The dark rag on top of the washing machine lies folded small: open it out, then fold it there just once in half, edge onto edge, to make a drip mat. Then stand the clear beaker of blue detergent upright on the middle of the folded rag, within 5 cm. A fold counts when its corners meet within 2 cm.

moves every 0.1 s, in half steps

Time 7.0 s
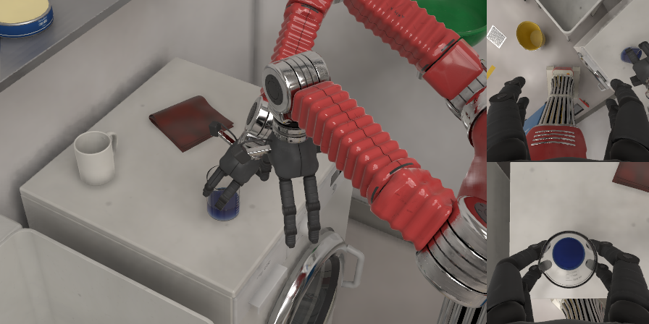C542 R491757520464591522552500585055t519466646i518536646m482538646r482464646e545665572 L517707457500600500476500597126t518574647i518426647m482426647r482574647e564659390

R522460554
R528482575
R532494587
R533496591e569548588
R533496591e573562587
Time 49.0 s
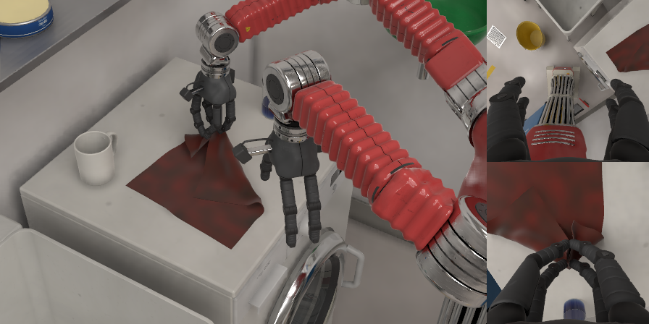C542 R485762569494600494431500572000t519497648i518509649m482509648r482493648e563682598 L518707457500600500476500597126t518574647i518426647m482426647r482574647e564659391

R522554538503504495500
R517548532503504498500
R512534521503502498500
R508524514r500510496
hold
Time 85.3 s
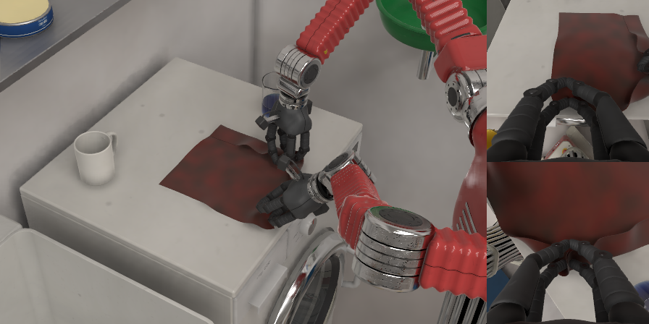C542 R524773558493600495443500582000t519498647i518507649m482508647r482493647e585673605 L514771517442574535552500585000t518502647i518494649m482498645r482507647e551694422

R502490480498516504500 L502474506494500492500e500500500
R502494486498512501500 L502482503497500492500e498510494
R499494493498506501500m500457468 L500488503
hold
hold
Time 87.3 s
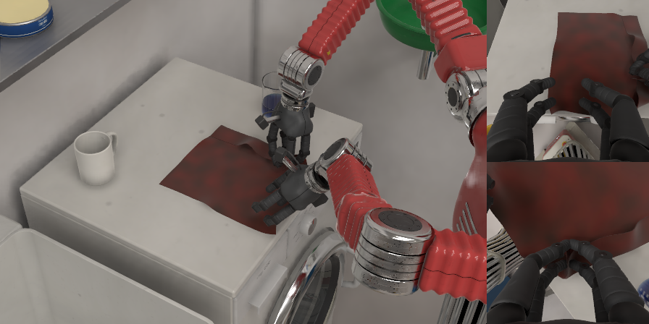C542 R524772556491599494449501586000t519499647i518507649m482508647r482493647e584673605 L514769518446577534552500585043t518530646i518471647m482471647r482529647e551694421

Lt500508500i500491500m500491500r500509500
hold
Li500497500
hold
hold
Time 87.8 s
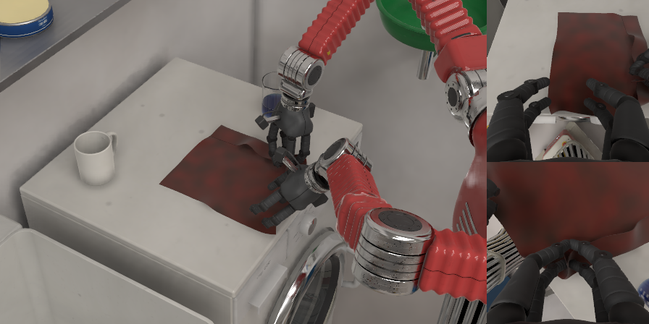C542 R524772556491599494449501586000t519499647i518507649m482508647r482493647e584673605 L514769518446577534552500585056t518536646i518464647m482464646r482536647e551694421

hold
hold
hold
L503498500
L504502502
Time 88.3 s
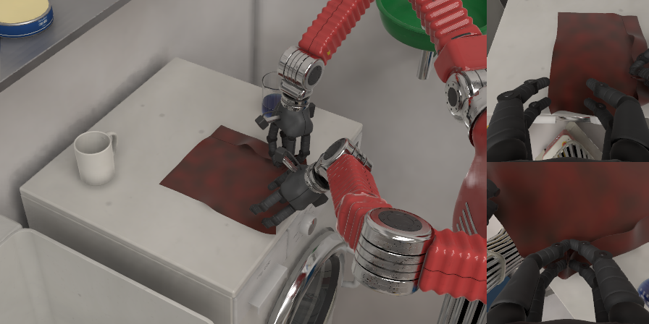C542 R524772556491599494449501586000t519499647i518507649m482508647r482493647e584673605 L515769518445577534552500585056t518536646i518464647m482464646r482536647e551694421

L505510503500502500500
L507518505499506498500
L508522507499508498500
L507518505
L505514506499504498500
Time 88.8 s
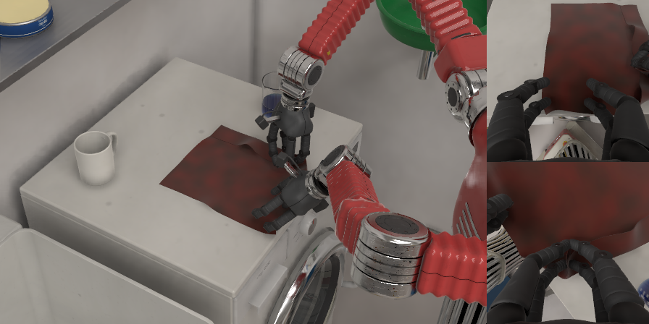C542 R524772556491599494449501586000t519499647i518507649m482508647r482493647e584673605 L516774519448577535556500583056t518536646i518464647m482464646r482536647e551697422

L502506503
hold
hold
hold
Lt500497500i500504500m500503500r500496500
Lt500495500i500505500m500505500r500495500
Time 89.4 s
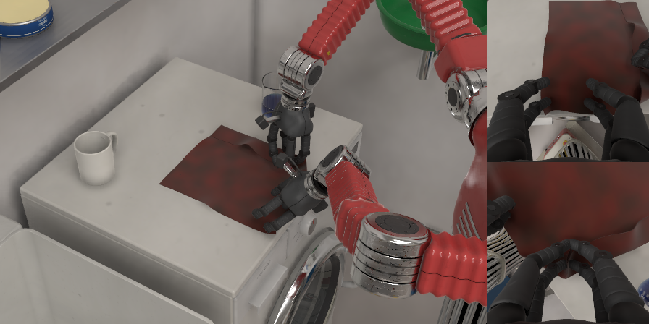C542 R524772556491599494449501586000t519499647i518507649m482507647r482493647e584673605 L516774519448578536557500582053t518534646i518466647m482465646r482535647e551697422

Li500505500r500495500
Lt500495500i500505500m500505500r500495500
Lt500495500i500505500m500505500r500495500
Lt500495500i500505500m500505500r500495500
Lt500495500i500506500m500505500r500494500
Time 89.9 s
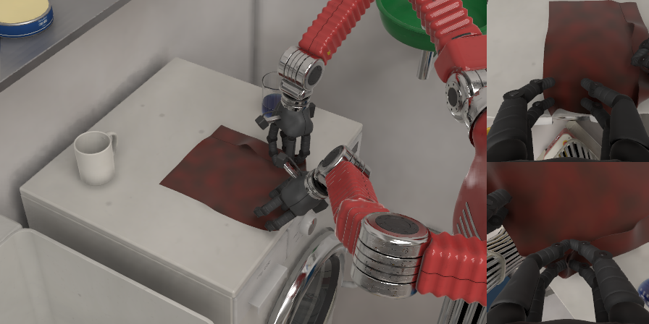C542 R524772556491599494449501586000t519499647i518507649m482508647r482493647e584673605 L516774519448578536557500582038t518527646i518473647m482471646r482530647e551697422

Lt500495500i500506500m500505500r500494500
Lt500495500i500506500m500505500r500494500
Lt500495500i500506500m500505500r500494500
Lt500495500i500506500m500505500r500494500
Lt500495500i500506500m500505500r500494500
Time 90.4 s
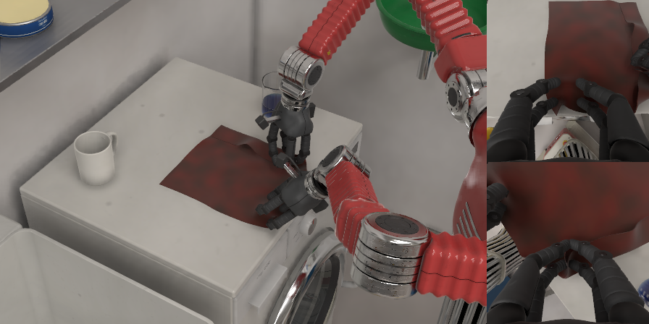C542 R524772556491599494449501586000t519499647i518507649m482507647r482493647e584673605 L516774519449578536557500582021t518519646i518482647m482477647r482523647e551697422

Lt500495500i500506500m500505500r500494500
Lt500495500i500506500m500505500r500494500
Lt500495500i500506499m500505500r500493499
Lt500495500i500506500m500505500r500493499
Lt500495500i500505500m500505500r500493499
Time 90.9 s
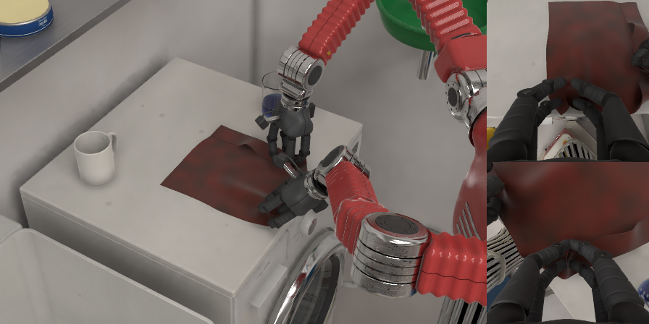C542 R524772556491599494449501586000t519499647i518507649m482508647r482493647e584673605 L516774519449578536557500582004t518511646i518490647m482484647r482516647e551697422

Lt500495500i500505500m500505500r500494500
Lt500495500i500506500m500505500r500495500
Lt500495500i500505500m500505500r500495500
Lt500495500i500506500m500505500r500494500
Lt500494500i500506499m500505500r500494500
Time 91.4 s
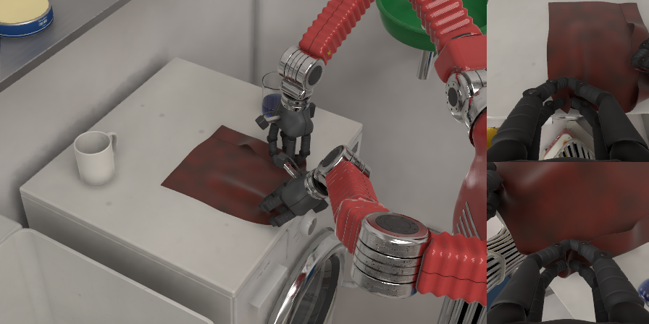C542 R524772556491599494449501586000t519499647i518507649m482507647r482493647e584673605 L516774519448578536557500582000t518506648i518494649m482490647r482510647e551697422

Lt500494499m500505500r500494499
Lm500506500r500493499
Lm500506499r500493499
Lm500507499r500493499
Lt500492497i500511496m500507497r500492497
L500502500t500482491i500525487m500522489r500478488
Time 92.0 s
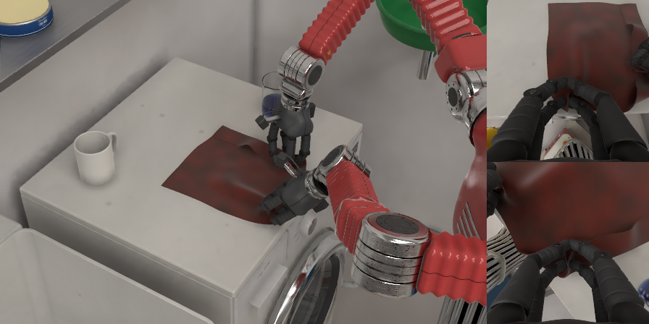C542 R524772556491599494449501586000t519499647i518507649m482507647r482493647e584673605 L516774519449578536557500582000t518505648i518493649m482492648r482507648e551697422

Lt500473483i500539474m500535477r500465476
L500496500t500466476i500547462m500543466r500457466
L500488500m500542467
L496478501t500468477r500460468
L493472501m500540469
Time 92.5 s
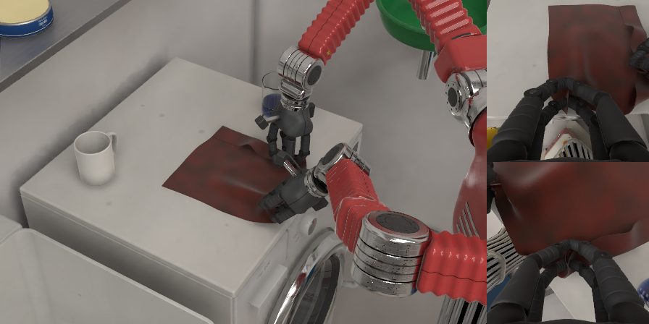C542 R524772556492599494449501586000t519499647i518507649m482507647r482493647e584673605 L516772519448578536557500582000t518502647i518493649m482495646r482504646e551696422

L494472499
L497478500
L500488500
hold
hold
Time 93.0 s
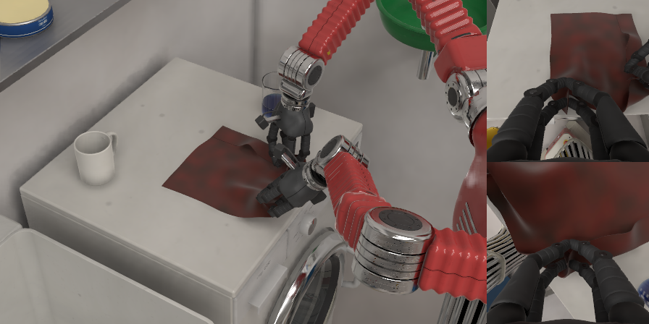C542 R524772556491599494449501586000t519499647i518507649m482507646r482492647e584673605 L515768519448578536557500582000t518502647i518493649m482495646r482504646e551694421

hold
hold
hold
hold
hold
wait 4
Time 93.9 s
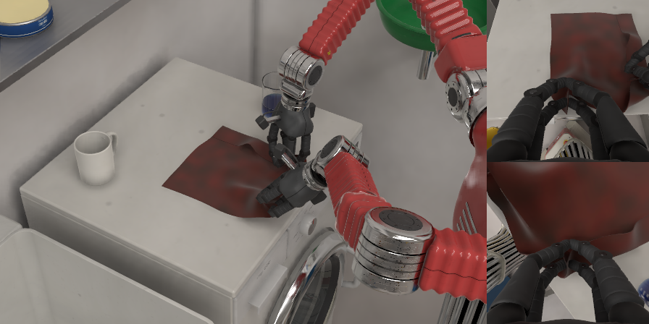C542 R524772556491599494449501586000t519499647i518507649m482507646r482492647e584673605 L515768519448578536557500582000t518502647i518493649m482495646r482504646e551694421

Rm500459469
hold
hold
R503498500
hold
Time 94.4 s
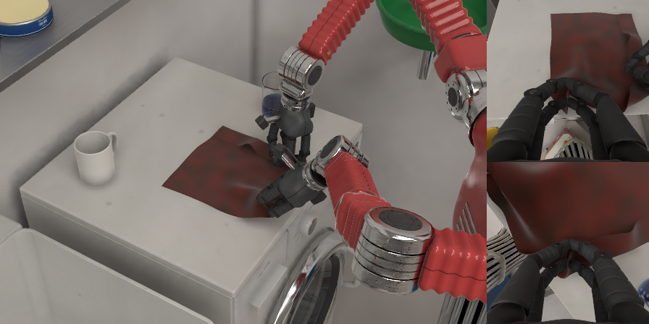C542 R524773556491599494449501586000t519499647i518507649m482507646r482492647e584673605 L515768519448578536557500582000t518502647i518493649m482495646r482504646e551694421

hold
hold
hold
hold
hold
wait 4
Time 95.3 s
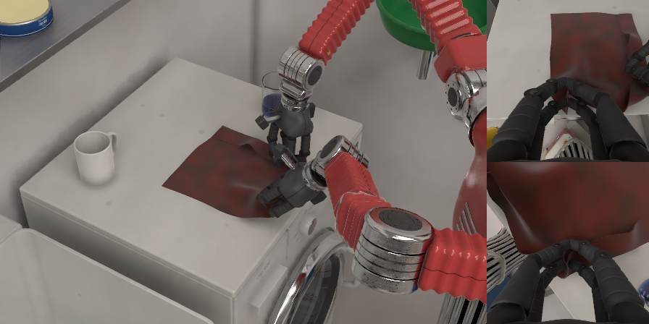C542 R524773556491599494449501586000t519499647i518507649m482507646r482492647e584673605 L515768519448578536557500582000t518502647i518493649m482495646r482504646e551694421

R500496500 L500494500501500502500
R497486505 L492484499504500505500
R491474515500498503500 L482472496505502509500
R484458522498498504500 L469454493507504512500
R478448527498496504500 L461442492511506514500
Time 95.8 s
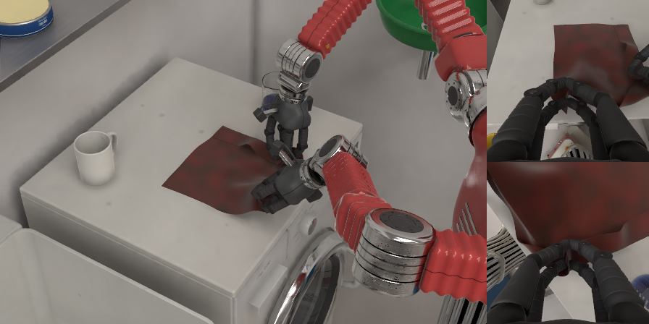C542 R522768558490599493448501585000t519499647i518507649m482507646r482492647e587670605 L511763519445574539558500582000t518502647i518493649m482495646r482504646e551692419

R474442528498496504500 L454436493512506516500
R469442525498496504500 L452436494514506517500e498484468
R465444517498496504500 L451438495514506517500e502486473
R460446511498496504500 L449440497512508516500e500490474
R458446508498498504500 L446442496512508516500e500494474
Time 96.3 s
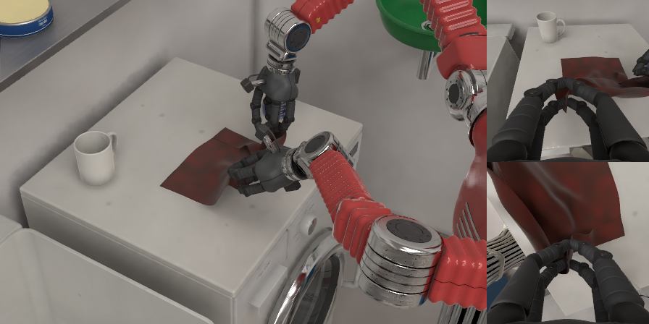C542 R514754563487599491445500583000t519499647i518507649m482507646r482492647e590669605 L498748517438561550562500578000t518502647i518493649m482495646r482504646e551689411

R455444507498498504500 L448442498514508515500
R458446508497498505500 L449444499514508515500
R456446509497498505500 L447444501512508516500
R456448509498498504500 L446444502512506516500m500541468
R456448509498496504500 L446444502513506513500
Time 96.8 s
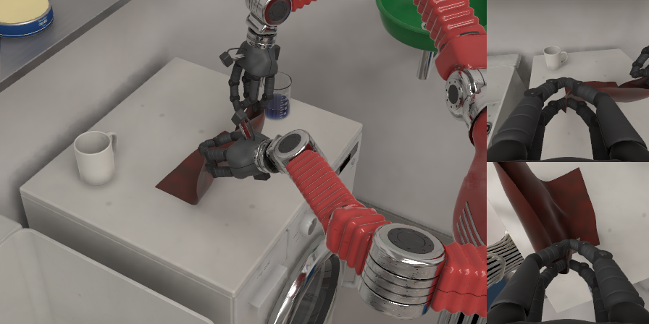C542 R502741565483598488443500582000t519499647i518507649m482507646r482492647e586669604 L484733518435546560568500574000t518502647i518493649m482495647r482504646e551688407

R456448512 L445442505513506513500
R457450513497498502500 L447444506511504511500
R456448515498498504500 L446446509511504511500
R454448516498498504500 L445444510511504511500
R454450513498498504500 L446446509510504510500e504484535
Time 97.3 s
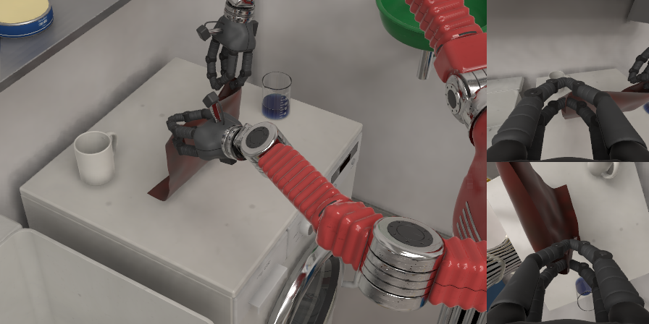C542 R490728568481597486442501581000t519499647i518507649m482507646r482492647e579666600 L470719520434533567571500570000t518502647i518493649m482495647r482504646e551688411

R457450513498496504500e472478474 L446446509509502511500e508476542
R466460512 L456454509507502509500e506482541
R475466510500498503500 L469462506506502508500e506484533
R489484506 L483480501e505494516
hold
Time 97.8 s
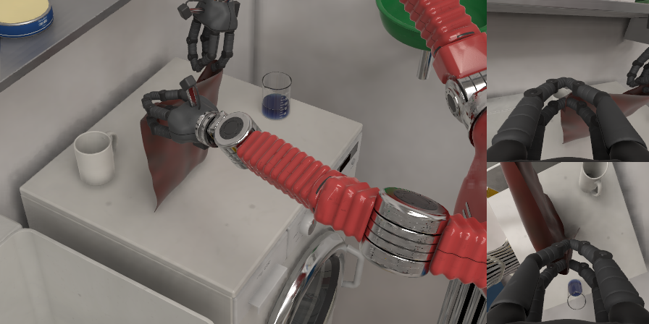C542 R481719570479597484440501580000t519499647i518507649m482507646r482492647e574662595 L460709522433524571573500568000t518502647i518493649m482495647r482504646e553683420

R502498503 L499496498
hold
hold
hold
hold
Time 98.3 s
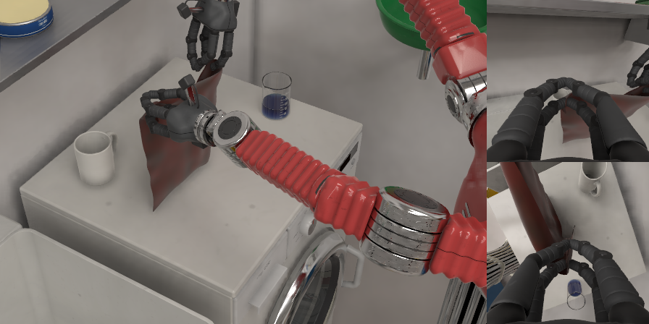C542 R481719570479596484440500580000t519499647i518507649m482507646r482492647e574662595 L459709522433524571573500569000t518502647i518493649m482495647r482504646e553683420

hold
hold
R504500505500512500500
R504500505500524497500 L500500497
R502498506502538496500
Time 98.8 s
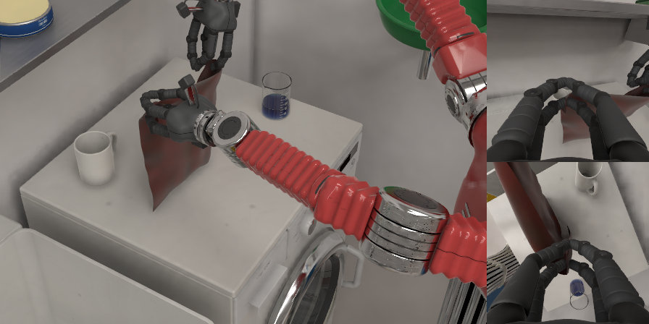C542 R481719571478597485447501585000t519499647i518507649m482507646r482492647e574661595 L459709522433524571573500569000t518502647i518493649m482495647r482504646e553683420

R502498506502550496500
R501496507502556496500
R502496509502558496500 L503498500
R501496507502558496500
R502498506502556496500
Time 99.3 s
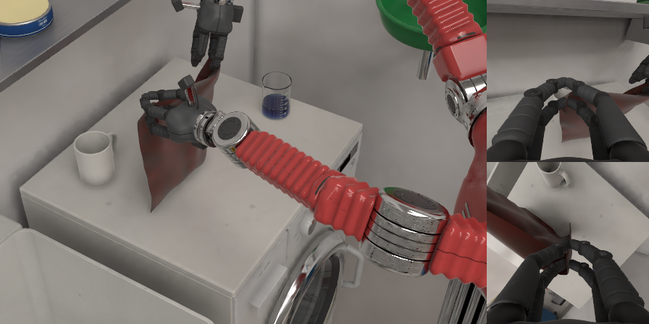C542 R480719573478598497492501600000t519499647i518507649m482507646r482492647e574654589 L459709521433524570572500569000t518502647i518493649m482495647r482504646e553683420

R502496506500554497500
R502496506499556498500
R505496506499558498500
R505496506500558497500e492486483
R505496506500554497500e488498491
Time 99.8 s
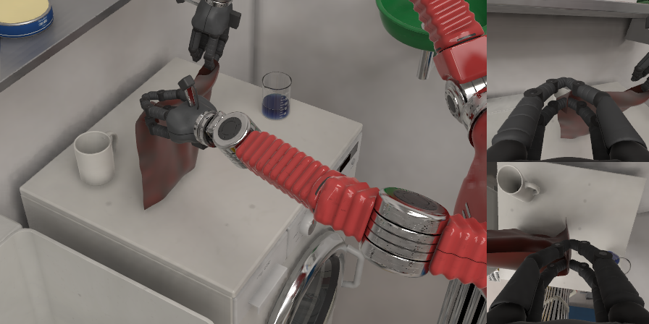C542 R481718574482598507542501591000t519499647i518507649m482507647r482492647e572648583 L459709521433524570572500569000t518502647i518493649m482495647r482504646e553683420

R503496508499556498500e489504496
R505496506500556500500e488504494
R507496505500554500500e488506497
R505496506500544497500e488502494
R504496505499534498500
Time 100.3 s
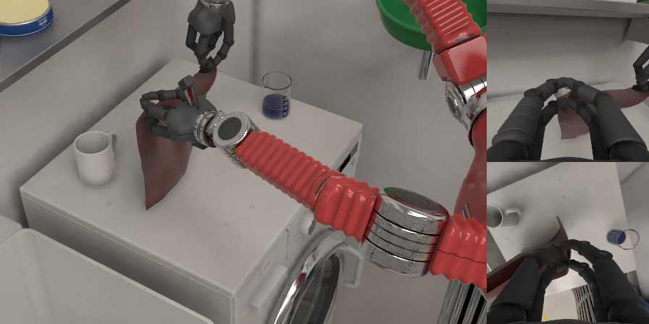C542 R482718576488598514578501562000t519499647i518507649m482507647r482492647e569649581 L459709522433524570572500569000t518502647i518493649m482495647r482504646e553683420

hold
R503498500501506502500
hold
hold
R502498499500500500500
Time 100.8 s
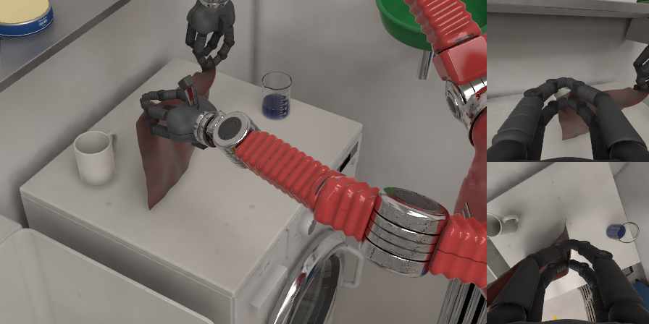C542 R482718576490598514583501556000t519499647i518507649m482507647r482492647e568648581 L459709522433524570572500569000t518502647i518493649m482495647r482504646e553683420

hold
hold
hold
hold
R501508502 L502510499
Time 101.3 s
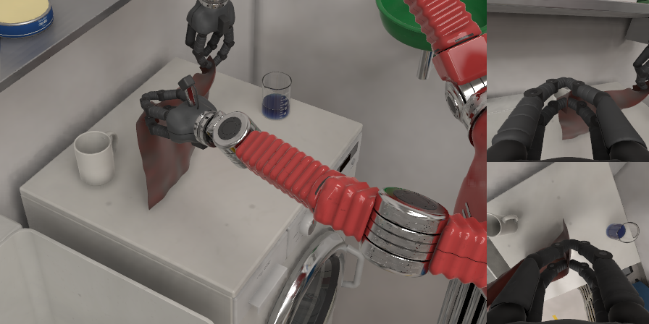C542 R482718576490598514583500556000t519499647i518507649m482507647r482493647e568648580 L459709522433524570572500569000t518502647i518493649m482495647r482504646e553683420

R503524500 L503524500
R504542499 L506540498
R508550497 L511548494499498498500
R517550492 L519552488496496495500
R526550487 L527552486495496494500
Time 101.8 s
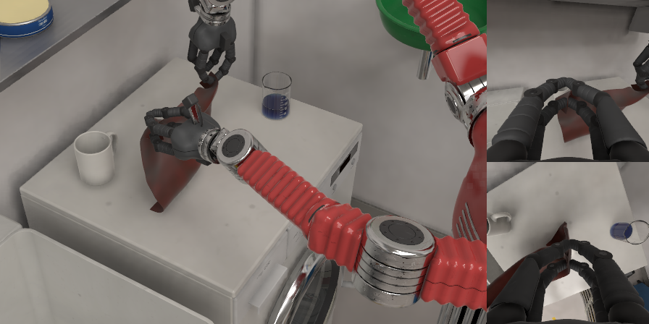C542 R483729575490598515583500556000t519499647i518507649m482507647r482493647e568650582 L461720520433527569572500570000t518502647i518493649m482495647r482504646e551694415

R530548484 L532548483492496493500
R532546483 L534548481492496493500
R534546481 L534548481492494493500e499514473
R534544481 L534546481491494492500e500512474
R536542482 L536542482493496491500e498510478
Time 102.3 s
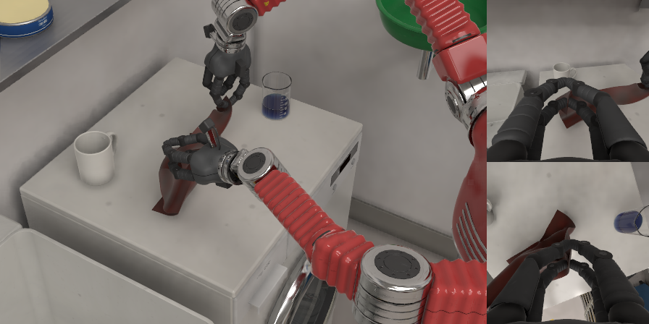C542 R491742571490598514583500556000t519499647i518507649m482507647r482493647e569651584 L469733516431535564568500573000t518502647i518493649m482495647r482504646e550700407

R538542480 L537544479493496491500
R538540478 L538544478491496492500
R540540476 L540544479490496490500
R541540478 L540544479491494489500
R540538479 L537540479493494491500
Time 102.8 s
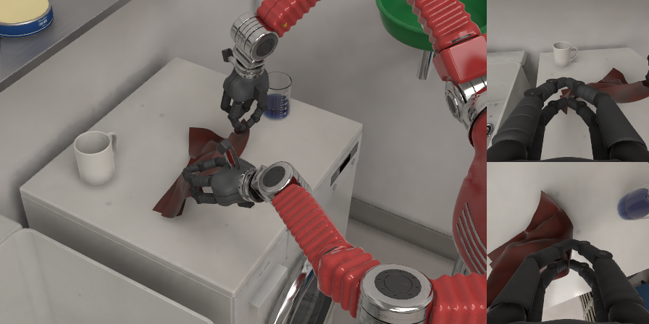C542 R501753565490598514583501556000t519499647i518507649m482507647r482493647e570651585 L479745510432545558565500576000t518502647i518493649m482495646r482504646e550703401

R534532481 L531534481494496492500
R523520487 L521522488495498497500
R513510495 L511512494
L506504498499500498500
hold
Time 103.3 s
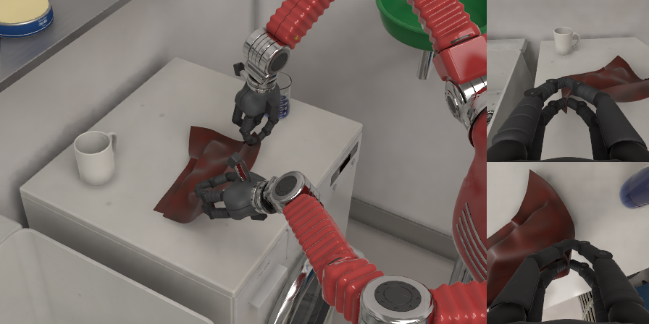C542 R506759563490598514583501556000t519499647i518507649m482507647r482493647e570651584 L483752507433550555564500577000t518502647i518493649m482495646r482504646e550705399

hold
hold
hold
hold
hold
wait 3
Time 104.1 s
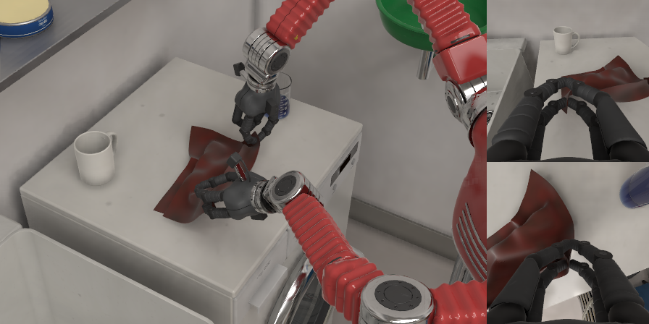C542 R506759563490598514583501556000t519499647i518507649m482507647r482493647e570651584 L483752507433550555564500577000t518502647i518493649m482495646r482504646e550705399

hold
hold
hold
hold
hold
hold
hold
Rm500458468
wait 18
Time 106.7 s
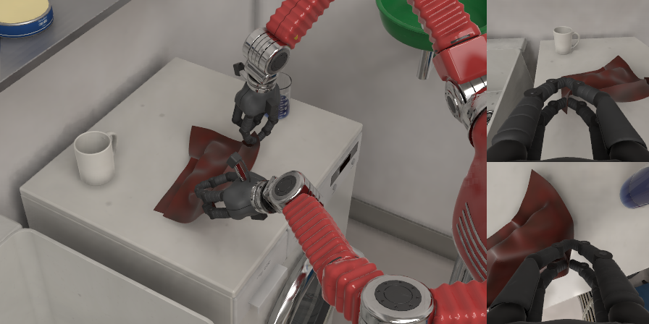C542 R506759563490598514583501556000t519499647i518507649m482507647r482493647e570651584 L483752507433550555564500577000t518502647i518493649m482495646r482504646e550705399

hold
hold
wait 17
R491486502 L492484503501500502500
R478474507500502500500 L482470506504502505500
R464458513500504500500 L472454509506504508500
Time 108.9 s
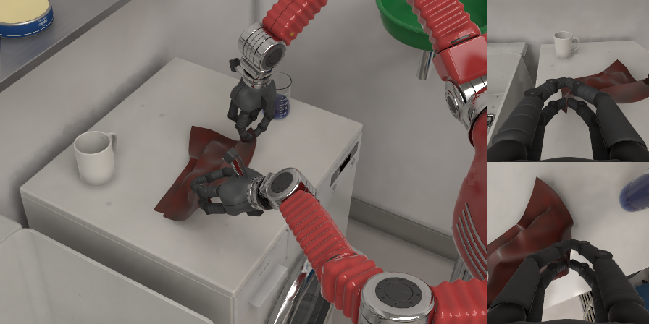C542 R503756564490598514584500555000t519499647i518507649m482507647r482493647e570651584 L481748508433548557565500576000t518502647i518493649m482495646r482504646e550704399

R454448516500504500500 L466444512507504509500e501480507
R448442518500504500500 L461436512510506510500e500474510
R448442518500504500500 L460434514510506510500
R450442517500504500500 L459436512509506511500
R448440515501504502500 L459436512509506511500
